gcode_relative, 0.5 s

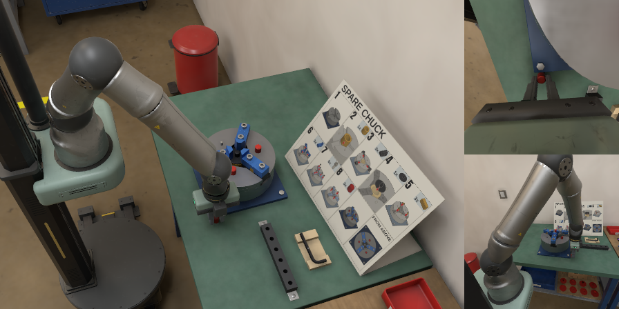R 343 -311 25, 0 0 -100, 100 -1 0, 17. Base. Camera 156 -967 1140, 21 59 -78, 95 -31 1

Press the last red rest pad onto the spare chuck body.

G91 G1 X10.1 Y23.5 Z102.6 A0.0 B0.0 C0.0 S0.0
